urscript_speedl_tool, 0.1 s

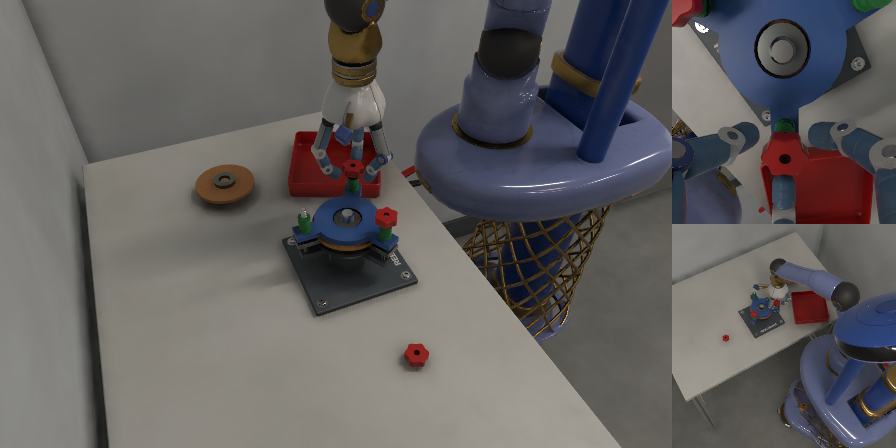R 20 501 657, 0 100 0, -77 0 64, 41, tips 0 -29 147, 24 14 147, -25 14 147. Camera 647, -1 69 73, 100 1 0

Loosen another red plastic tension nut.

speedl(in_tool([-0.006, -0.001, 0.004, 0.01, 0.00, 2.26]), a=5)
rq_move(181)
set_thumb([0.000, 0.000, 0.000])
set_index([0.000, 0.000, 0.000])
set_middle([0.000, 0.000, 0.000])
